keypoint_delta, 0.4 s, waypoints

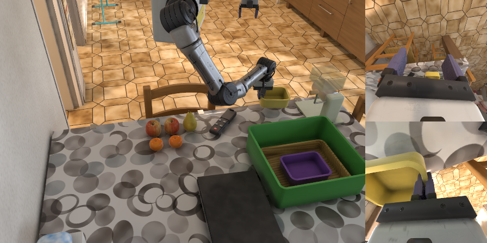R 398 998 1404, 0 100 0, -100 0 0, 4. L 375 765 1876, 0 100 0, 99 0 -12, 80. Camera 1083, 0 64 77, 100 0 0

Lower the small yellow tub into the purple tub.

R495402487495500501504500500 L500500500500500500500500500
